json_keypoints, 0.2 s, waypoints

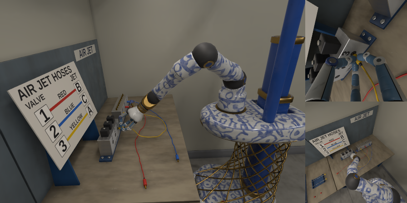R 669 82 72, 75 3 -66, -66 -5 -75, 6, tips 0 -7 142, 12 4 145, -12 4 145. Base. Camera 448 884 572, 5 -91 -41, -100 -3 -6
{"arm": {"points": [578.3, 77.9, 150.7, 677.0, 82.7, 81.3, 660.1, 81.4, 62.0], "thumb": [0.0, -7.5, 141.8], "index": [11.8, 4.0, 144.6], "middle": [-11.7, 4.3, 144.8]}, "base": [0.0, 0.0, 0.000]}

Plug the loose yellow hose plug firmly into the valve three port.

{"arm": {"points": [584.1, 77.7, 150.6, 681.0, 82.4, 79.3, 667.9, 81.5, 64.2], "thumb": [0.0, -6.8, 142.4], "index": [-2.8, -0.4, 136.5], "middle": [4.6, -0.5, 135.8]}, "base": [0.5, -0.2, 0.000]}
